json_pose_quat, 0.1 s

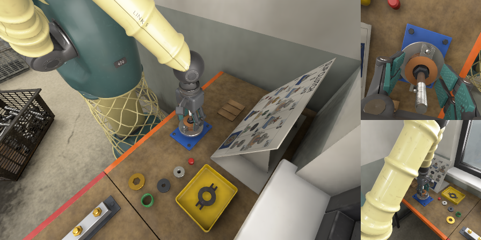R 602 21 89, 0 0 -100, -100 -3 0, 67. Base. Camera 874 -261 588, -47 40 -79, 71 70 -7
{"arm": {"position": [0.602, 0.021, 0.089], "rotation": [0.001, -0.718, 0.696, 0.000], "gripper": 0.067}, "base": [0.000, 0.000, 0.000]}

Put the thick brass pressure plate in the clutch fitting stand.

{"arm": {"position": [0.602, 0.022, 0.092], "rotation": [0.000, -0.718, 0.696, -0.001]}}
